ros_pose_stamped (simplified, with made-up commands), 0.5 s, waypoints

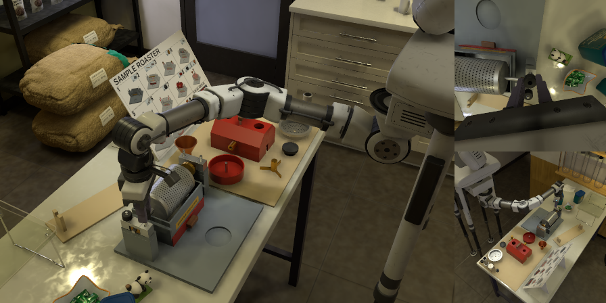R 649 469 171, 0 0 -100, -44 90 0, 23. Base. Camera 73 991 947, 43 -66 -62, -84 -55 0
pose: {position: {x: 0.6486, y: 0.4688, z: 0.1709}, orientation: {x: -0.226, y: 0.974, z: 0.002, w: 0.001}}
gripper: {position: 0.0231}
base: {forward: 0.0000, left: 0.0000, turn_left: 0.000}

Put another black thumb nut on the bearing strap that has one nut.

pose: {position: {x: 0.6477, y: 0.4699, z: 0.1650}, orientation: {x: -0.230, y: 0.973, z: 0.002, w: 0.001}}
gripper: {position: 0.0002}
base: {forward: 0.0002, left: 0.0001, turn_left: 0.000}
